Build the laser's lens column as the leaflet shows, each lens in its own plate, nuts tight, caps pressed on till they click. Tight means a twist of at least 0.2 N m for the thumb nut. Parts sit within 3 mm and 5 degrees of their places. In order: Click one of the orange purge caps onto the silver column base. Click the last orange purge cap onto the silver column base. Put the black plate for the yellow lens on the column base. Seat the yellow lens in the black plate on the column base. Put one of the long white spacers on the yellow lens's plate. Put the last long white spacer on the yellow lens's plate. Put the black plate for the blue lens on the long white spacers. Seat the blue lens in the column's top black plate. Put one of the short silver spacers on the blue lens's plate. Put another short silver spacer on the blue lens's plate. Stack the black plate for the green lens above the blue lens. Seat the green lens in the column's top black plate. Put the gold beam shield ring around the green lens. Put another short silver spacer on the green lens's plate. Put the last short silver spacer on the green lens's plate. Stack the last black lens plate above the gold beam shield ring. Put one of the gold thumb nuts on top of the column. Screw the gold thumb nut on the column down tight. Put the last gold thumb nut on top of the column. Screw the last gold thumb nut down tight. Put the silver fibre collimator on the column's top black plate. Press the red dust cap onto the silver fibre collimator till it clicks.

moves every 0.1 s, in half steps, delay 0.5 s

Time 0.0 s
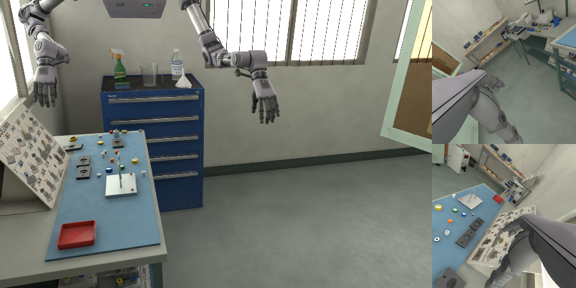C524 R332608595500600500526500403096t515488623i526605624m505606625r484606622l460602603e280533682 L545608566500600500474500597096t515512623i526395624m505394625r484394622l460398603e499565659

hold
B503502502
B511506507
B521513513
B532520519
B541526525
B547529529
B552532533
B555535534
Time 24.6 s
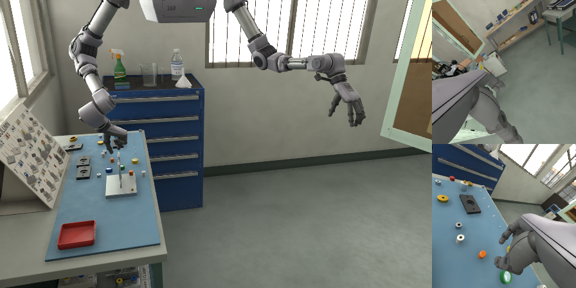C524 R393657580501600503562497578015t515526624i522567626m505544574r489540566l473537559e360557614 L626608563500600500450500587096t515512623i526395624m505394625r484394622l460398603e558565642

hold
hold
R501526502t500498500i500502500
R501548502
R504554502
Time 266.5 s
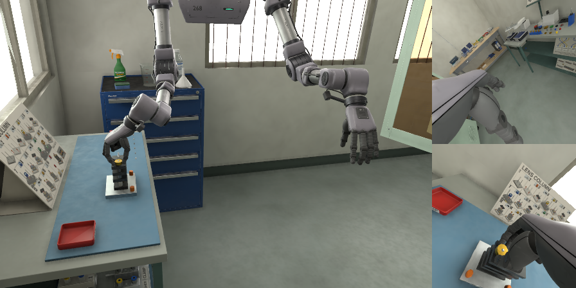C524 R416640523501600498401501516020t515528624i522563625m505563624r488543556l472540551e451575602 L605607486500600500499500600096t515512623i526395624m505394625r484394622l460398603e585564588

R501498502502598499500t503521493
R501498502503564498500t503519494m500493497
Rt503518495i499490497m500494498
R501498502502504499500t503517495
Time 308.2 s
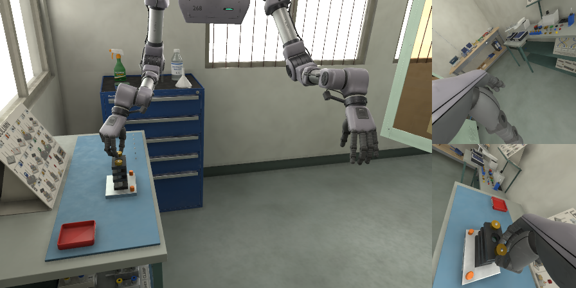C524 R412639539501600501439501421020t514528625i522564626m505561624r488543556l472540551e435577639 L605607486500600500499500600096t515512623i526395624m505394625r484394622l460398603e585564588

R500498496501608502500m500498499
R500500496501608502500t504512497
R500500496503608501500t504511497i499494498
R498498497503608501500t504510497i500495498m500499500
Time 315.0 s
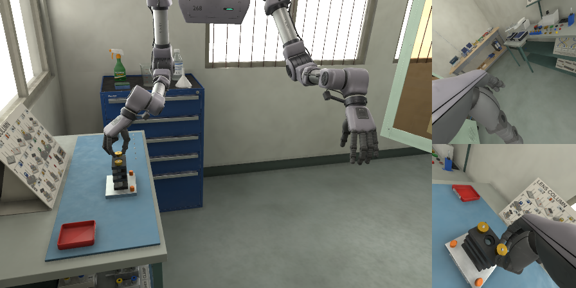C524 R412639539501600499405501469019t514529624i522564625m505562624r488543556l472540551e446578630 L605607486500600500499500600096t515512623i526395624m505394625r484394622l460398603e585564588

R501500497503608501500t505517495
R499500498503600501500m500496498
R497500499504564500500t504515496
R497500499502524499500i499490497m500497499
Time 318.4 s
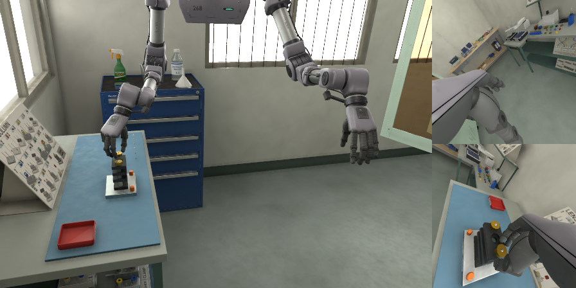C524 R412639539500600501477501403035t515522624i523572626m505572625r489540565l473538559e428575641 L605607486500600500499500600096t515512623i526395624m505394625r484394622l460398603e585564588

R499498498501390497500
R502498499501390497500
R502500499502388496500
R502500499502390496500
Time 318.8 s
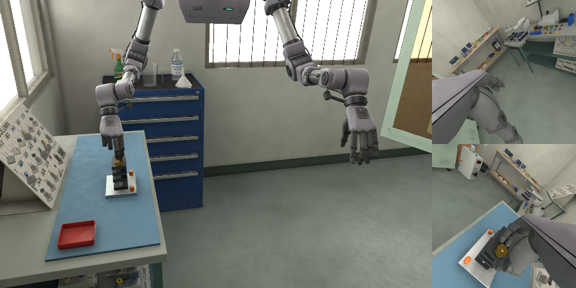C524 R413639539499600500563501422035t515522624i523572626m505572625r489540566l473538559e407570636 L605607486500600500499500600096t515512623i526395624m505394625r484394622l460398603e585564588

R502500499503392498500
R502500499503390501500
R502500499503398501500
R504498500503434498500
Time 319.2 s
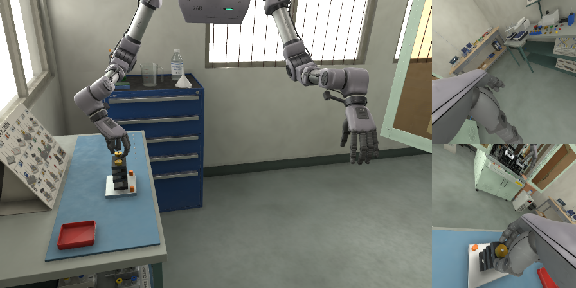C524 R412639539499600500600501491035t515522624i523572626m505572625r489540566l473538559e404569616 L605607486500600500499500600096t515512623i526395624m505394625r484394622l460398603e585564588

hold
R498498501
R500498500501500502500
hold
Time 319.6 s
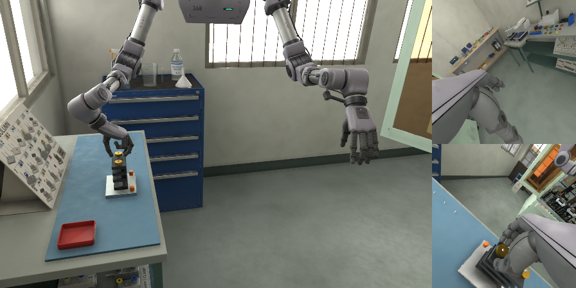C524 R412640539500600499583500555035t515522624i523572626m505572625r489540566l473538559e416570596 L605607486500600500499500600096t515512623i526395624m505394625r484394622l460398603e585564588

hold
R500502500500504500500t500502500i500498500m500498500
R500500500500510500500t500505500i499494500m500495500
R498500501500514500500m500495500
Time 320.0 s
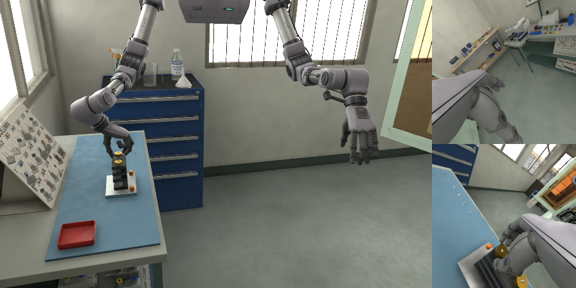C524 R412639539500600500577499564035t515522624i523572626m505572625r489540566l473538559e418569593 L605607486500600500499500600096t515512623i526395624m505394625r484394622l460398603e585564588

R497500499500514500500t500504500i499494500m500494500
R500500500500516500500t501500500i500499500m500499500
R500500500500526500500t501508498i500496498m500497498r500500499l500500499
R500502500500556500500t502521494i499490497m500492496r500500497l500500498
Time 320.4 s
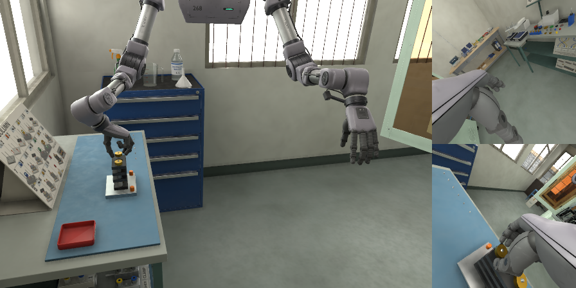C524 R413639539500600501579499561031t515523624i522570626m505570626r489540566l473538559e418569593 L605607486500600500499500600096t515512623i526395624m505394625r484394622l460398603e585564588

R500500500500588500500t503532487i499485494m500486493l500500497
R501500502500606500500t504531487i499484494r500500497
R503500501497608499500t505531487i499482494m500486494r500500497l500500498
R503500501497608499500t506530488l500500498
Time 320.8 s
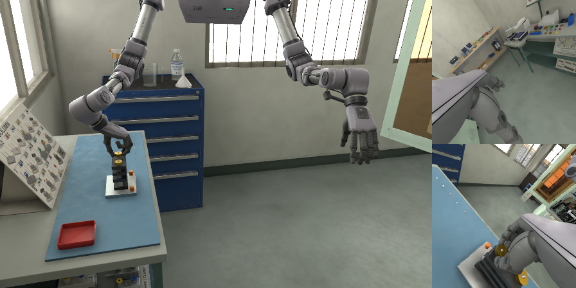C524 R412640539500600501587500550024t515526624i522565625m505565625r489540566l473538559e415569596 L605607486500600500499500600096t515512623i526395624m505394625r484394622l460398603e585564588

R502500499497610499500t506529489i499484495m500487496r500500497l500500498
R502500499497608499500t505526490i499486495m500489496r500501497l500500498
R502502499497608499500t504522492i499489496m500492497l500501498
R502502499497606499500t503518494i499491497m500494497r500501497l500501498
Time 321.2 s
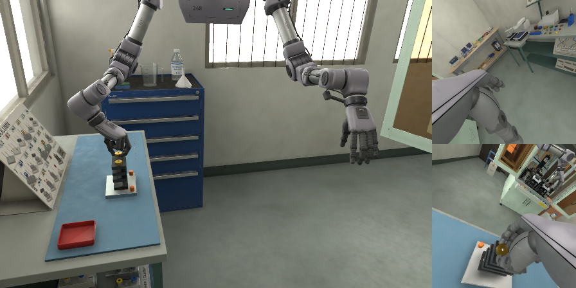C524 R412640539499600501599501483018t513530623i522563624m505563623r489540562l473538556e405569614 L605607486500600500499500600096t515512623i526395624m505394625r484394622l460398603e585564588

R502502499498608501500t503515495i499492498m500495498l500501498
R500502500499610503500t503514496m500496499r500501498l500501498
R502500499499610503500
R502502499499608503500t503515496m500495498r500501499l500501499
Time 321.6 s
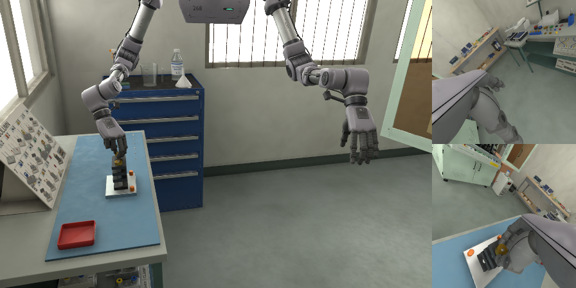C524 R412640539501600501558501418018t514529624i522563625m505562624r488541559l473538554e406570634 L605607486500600500499500600096t515512623i526395624m505394625r484394622l460398603e585564588

R500502500499608503500
R500502500500606504500
R500502500502610503500t503517495i499491497m500494498
R500502500501610502500t502518495i499490497
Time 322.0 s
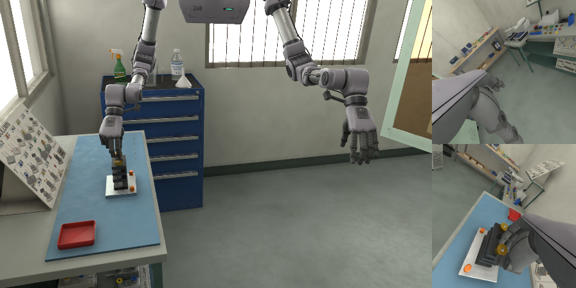C524 R412639539502600500473501404019t515529624i522563625m505562624r488542556l472540551e426575641 L605607486500600500499500600096t515512623i526395624m505394625r484394622l460398603e585564588

R500502500501608502500
R500502500502610503500
R500502500504608502500
R500500500503608501500
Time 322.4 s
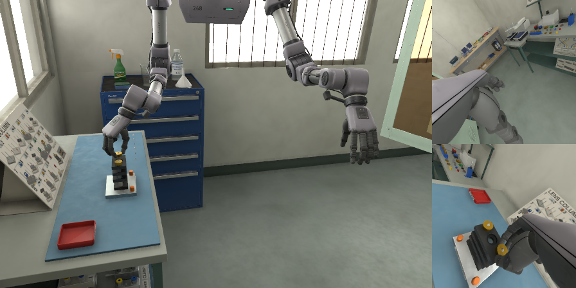C524 R412640539501600500418501442019t515529624i522563625m505562624r488543556l472540551e443578633 L606607486500600500499500600096t515512623i526395624m505394625r484394622l460398603e585564588

R500500500503606501500
R500502500503606501500
R501500502503602501500t504517495i499492497m500495498
R501500502504566500500
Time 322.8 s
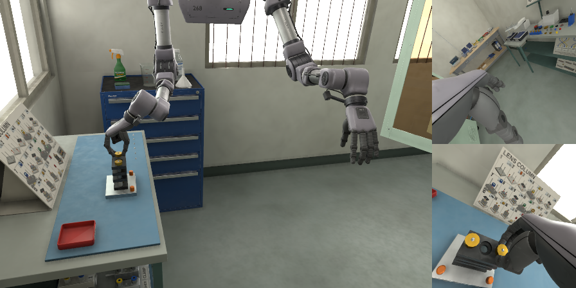C524 R412640539500600499404501527019t514529624i522563625m505562624r488543556l472540551e449578615 L605607486500600500499500600096t515512623i526395624m505394625r484394622l460398603e585564588

hold
R500500500502504499500
hold
R498500501500498500500t502514496i499492498m500495498
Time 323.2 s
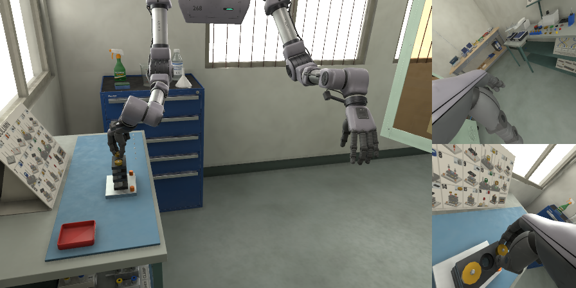C524 R412640539499600499446500584019t515529624i522563625m505562624r488543556l472540551e444574596 L605607486500600500499500600096t515512623i526395624m505394625r484394622l460398603e585564588

R500500500500488500500t501505499i500497499m500498499
R500502500500474500500t500499500i500501500m500501500
R500500500500442500500
R500500500500410500500t500499500i500501500m500501500
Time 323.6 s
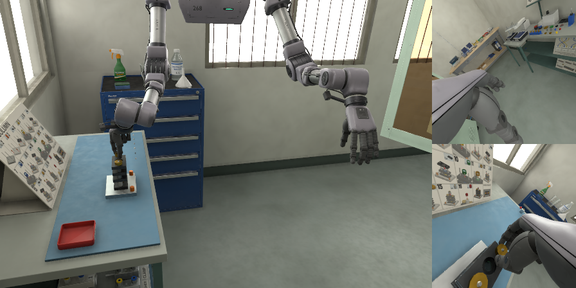C524 R412640539499600500450500587019t515529624i522563625m505562624r488543556l472540551e443573594 L605607486500600500499500600096t515512623i526395624m505394625r484394622l460398603e585564588

R500500500500394500500t500499500i500501500m500501500
R500498500498392501500t500497500i500503500m500503500
R500496500498390501500t500494500i501506500m500506500r500499503l500499502
R500498500498388501500m500506500r500498506l501498505
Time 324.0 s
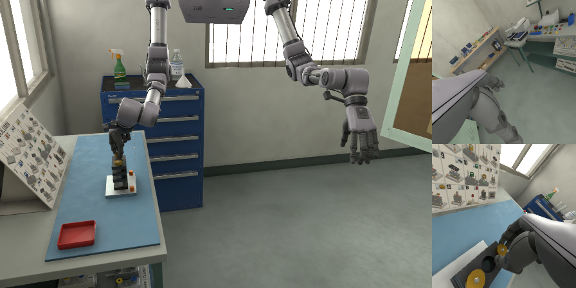C524 R412640539500600500426500567023t515527624i522565625m505564624r488543556l472540551e445575598 L605607486500600500499500600096t515512623i526395624m505394625r484394622l460398603e585564588

R500498500497390499500t500498500m500505501r500498508l501498507
R500498500497390499500
R500496500497392499500r500499504l500500504
R500496500499388498500r500500503l500500502
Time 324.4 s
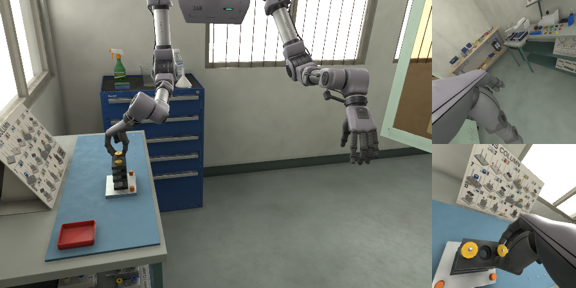C524 R412639539500600501400500495031t515523624i522569625m505568624r488542557l472539552e449578618 L605607486500600500499500600096t515512623i526395624m505394625r484394622l460398603e585564588

R500496500499390498500
R499498498498390497500
R499498498498390497500
R502498499498390497500
